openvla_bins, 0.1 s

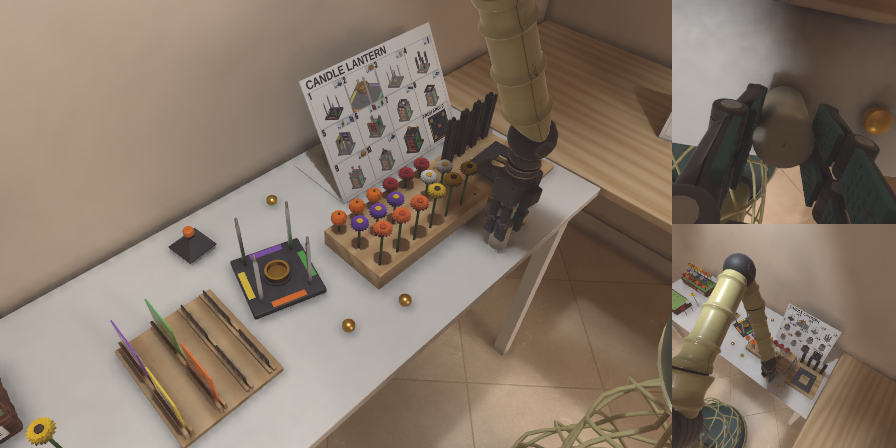R 358 -1 1119, 0 69 73, 81 -43 40, 37. Base. Camera 878, 0 -69 -73

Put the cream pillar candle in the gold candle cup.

128 119 120 128 128 128 64 128 128 128
